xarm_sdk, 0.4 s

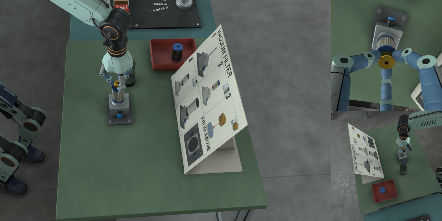R 581 -36 140, 0 0 -100, 99 11 0, 21, tips 0 -19 145, 16 9 146, -16 9 146. Camera 925 -907 1201, -12 60 -79, 96 28 6
arm.set_servo_cartesian([581.4, -36.0, 139.8, 179.8, -0.2, 96.1])
arm.set_gripper_position(127)
arm.move_thumb(0.0, -19.1, 145.3)
arm.move_index(16.0, 9.4, 145.8)
arm.move_middle(-15.8, 8.8, 146.1)

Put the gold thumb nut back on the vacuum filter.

arm.set_servo_cartesian([581.5, -36.0, 138.8, 180.1, -0.3, 45.7])
arm.set_gripper_position(37)
arm.move_thumb(0.0, -5.1, 138.2)
arm.move_index(-3.2, -1.3, 134.4)
arm.move_middle(3.5, -3.0, 135.0)
